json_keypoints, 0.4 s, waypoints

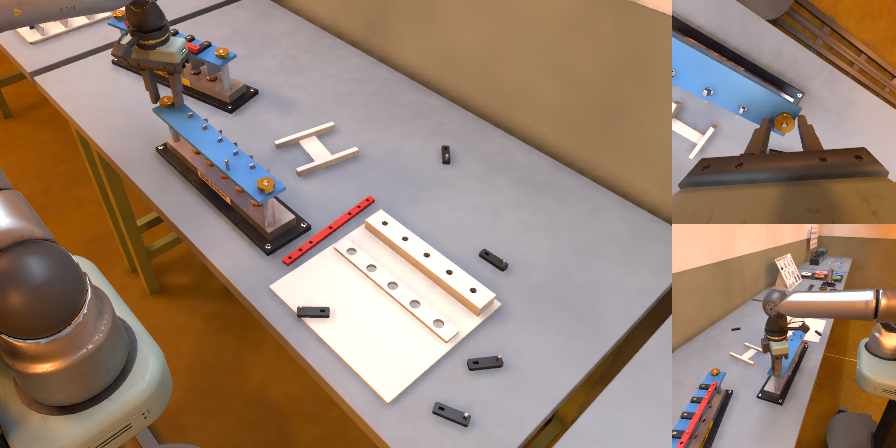R 418 374 134, 0 0 -100, -57 82 0, 38. Camera 24 -569 782, 46 52 -72, 75 -66 -1
{"arm": {"points": [417.3, 373.7, 253.8, 434.3, 349.7, 133.9, 401.0, 397.6, 133.7]}}

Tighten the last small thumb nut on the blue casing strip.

{"arm": {"points": [417.1, 373.8, 253.3, 445.7, 366.5, 133.4, 389.3, 381.2, 133.2]}}
